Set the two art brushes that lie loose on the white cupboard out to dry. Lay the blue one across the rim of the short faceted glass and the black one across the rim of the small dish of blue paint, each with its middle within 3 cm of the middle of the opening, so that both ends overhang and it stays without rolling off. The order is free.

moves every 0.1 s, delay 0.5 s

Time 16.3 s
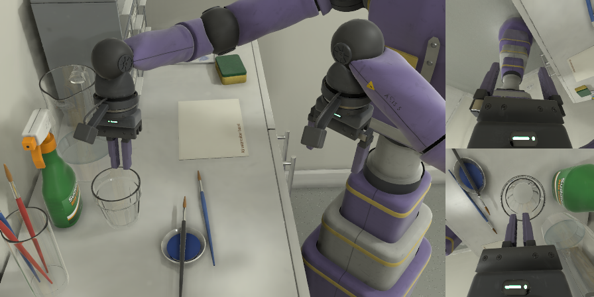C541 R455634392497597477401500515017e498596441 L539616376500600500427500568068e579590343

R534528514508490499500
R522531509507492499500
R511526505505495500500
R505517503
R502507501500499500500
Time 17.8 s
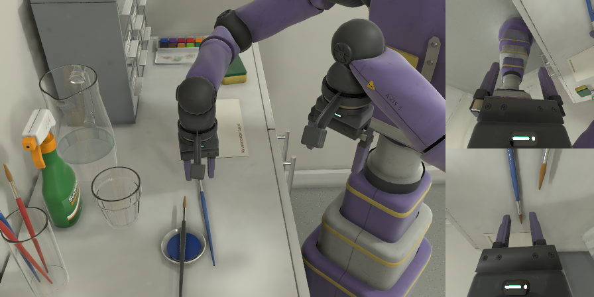C541 R487656406500600500401500485032e505606459 L539616376500600500427500568068e579590343

R501500500
hold
hold
R502499501500500500468
hold
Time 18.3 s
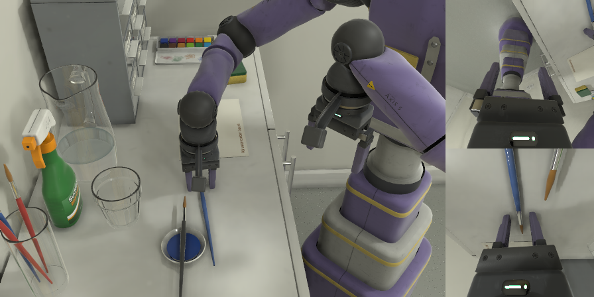C541 R487662406500600500401500485032e507608458 L539616376500600500427500568068e579590343

hold
hold
hold
hold
R501499500
hold
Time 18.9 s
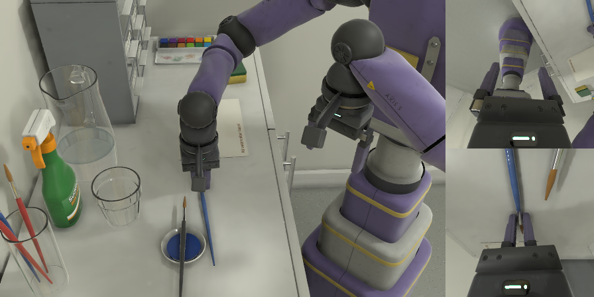C541 R487662406500600500401500485006e507608459 L539616376500600500427500568068e579590343

hold
R502492500
R501483500
R499472500500503500500
R495464500500507500500
R486460498501510500500
R475461497501511500500
R465468496500511500500
R460477495500511500500
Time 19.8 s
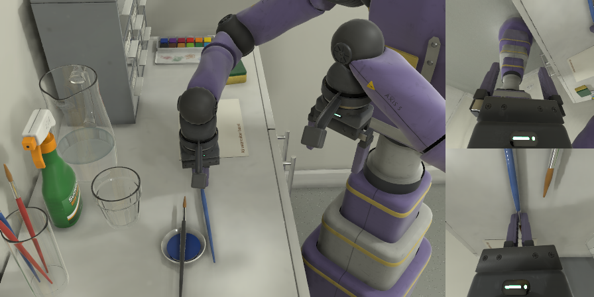C541 R487659406500600500401500485005e506607459 L539616376500600500427500568068e579590343

R460484496500510501500
R462489498500509501500
R468495499500508501500
R474499499500507502500
R485505500500504502500
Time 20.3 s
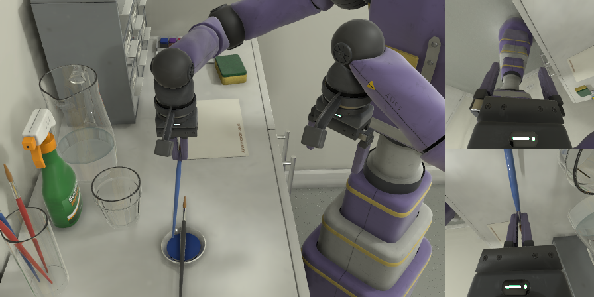C541 R476640405501600500400501502005e501601454 L539616376500600500427500568068e579590343

R496510500
R501510501
R502506501
R503503501
hold
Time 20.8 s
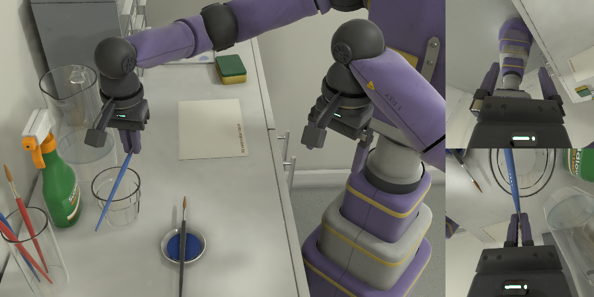C541 R456636403501600500402501518005e497594441 L539616376500600500427500568068e579590343

hold
hold
hold
hold
R503499501
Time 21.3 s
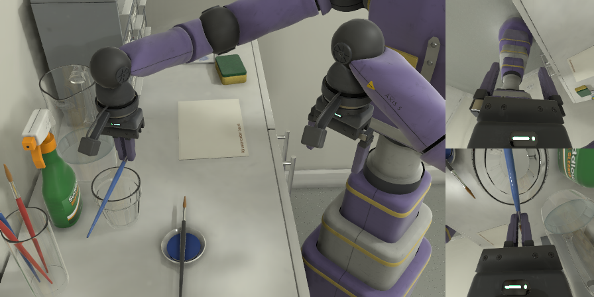C541 R455640403500600500402500519005e498595440 L539616376500600500427500568068e579590343

hold
hold
R503499501500500500527
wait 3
R503497501
R503491501
R504484502
R510474504
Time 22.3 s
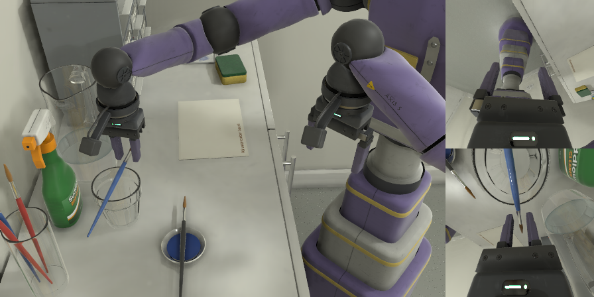C541 R455640403500600500402500519029e498595441 L539616376500600500427500568068e579590343

R516466507
R525464512e496489523
R534466515e497483532
R537472516e499482531
R534479515e501483525
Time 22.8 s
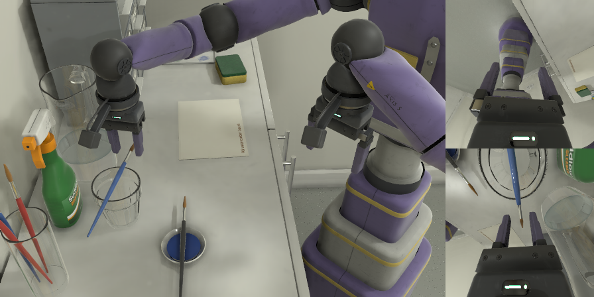C541 R456635404500600500402500519032e497594441 L539616376500600500427500568068e579590343

R526486511
R517491506e500490509
R509495503
hold
hold
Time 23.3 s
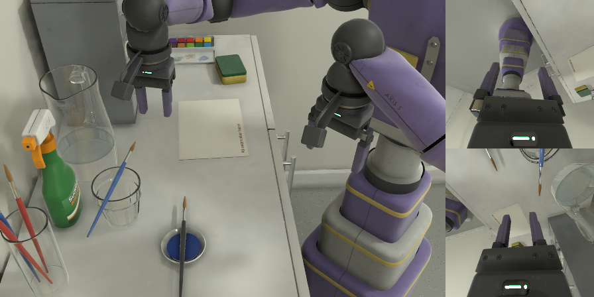C541 R471618410499600500402499519032e496588457 L539616376500600500427500568068e579590343

hold
hold
hold
hold
hold
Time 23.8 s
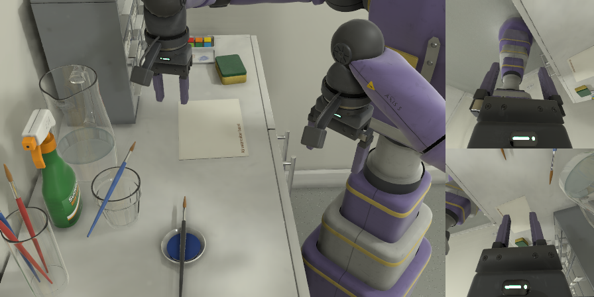C541 R476615413500600500402500519032e497583463 L539616376500600500427500568068e579590343

hold
hold
hold
hold
hold
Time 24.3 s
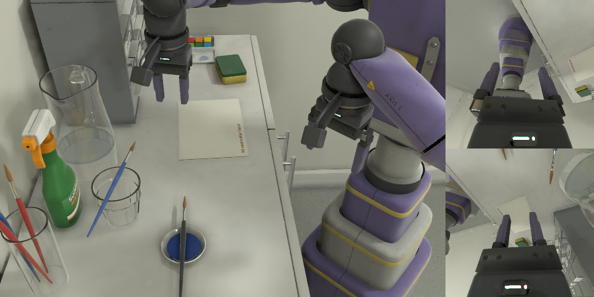C541 R476615413500600500402500519032e497583463 L539616376500600500427500568068e579590343

hold
hold
hold
hold
hold
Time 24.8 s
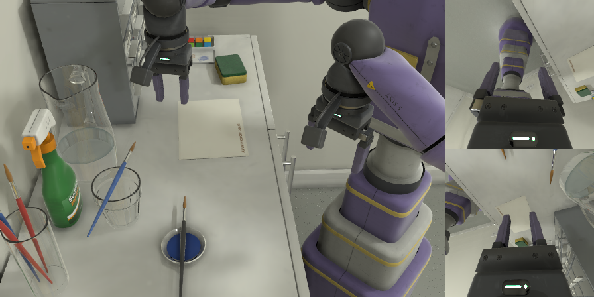C541 R476615413500600500402500519032e497583463 L539616376500600500427500568068e579590343

done
